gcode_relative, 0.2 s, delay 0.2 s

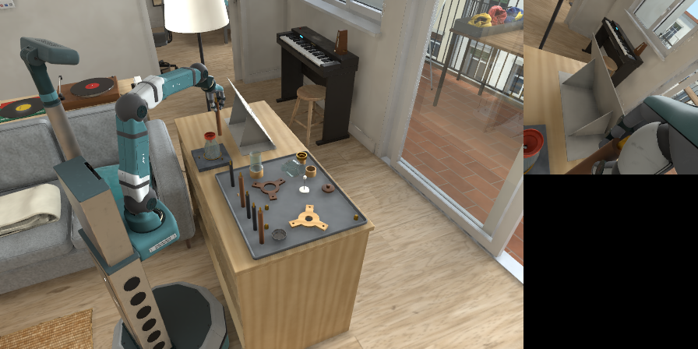R 565 195 332, 0 0 -100, 94 33 0, 11, tips 15 32 124, 21 60 126, 4 56 125. Base. Camera -251 -1056 1094, 51 60 -62, 74 -67 -4

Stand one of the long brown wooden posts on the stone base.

G91 G1 X14.0 Y36.0 Z-0.2 A0.3 B0.0 C2.5 S0.0
M100 (thumb) -1.4 -0.3 -0.5
